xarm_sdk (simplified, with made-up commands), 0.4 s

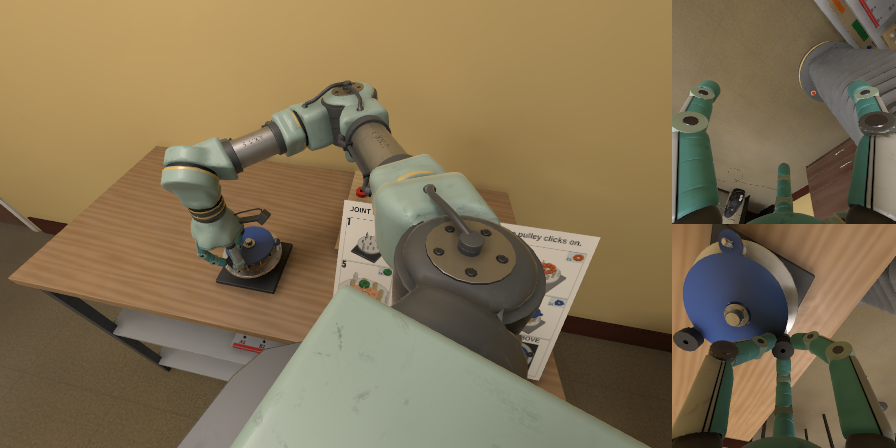R 449 -254 102, 0 0 -100, -26 96 0, 20, tips 0 -18 146, 15 8 146, -16 9 146. L 346 292 384, 0 0 -100, 0 -100 0, 142, tips 0 82 147, 71 -41 147, -71 -41 147. Base. Head -58 48. Camera 67 -67 622, 35 -57 -74, -85 -53 0
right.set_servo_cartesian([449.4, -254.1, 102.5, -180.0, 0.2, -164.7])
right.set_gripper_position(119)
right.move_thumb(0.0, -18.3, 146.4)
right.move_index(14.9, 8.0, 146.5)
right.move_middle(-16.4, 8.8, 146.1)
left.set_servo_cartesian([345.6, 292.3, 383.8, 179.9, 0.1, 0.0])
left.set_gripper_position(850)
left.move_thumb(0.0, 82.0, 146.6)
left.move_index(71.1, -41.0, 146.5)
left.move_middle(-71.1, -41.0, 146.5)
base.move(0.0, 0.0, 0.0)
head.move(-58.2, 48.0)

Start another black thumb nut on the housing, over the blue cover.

right.set_servo_cartesian([449.8, -254.2, 101.2, -180.0, 0.2, -220.0])
right.set_gripper_position(30)
right.move_thumb(0.0, -9.7, 142.6)
right.move_index(5.1, 1.4, 141.4)
right.move_middle(-8.0, 2.1, 141.9)
left.set_servo_cartesian([345.6, 292.6, 383.7, 179.9, 0.1, 0.0])
head.move(-58.1, 48.0)
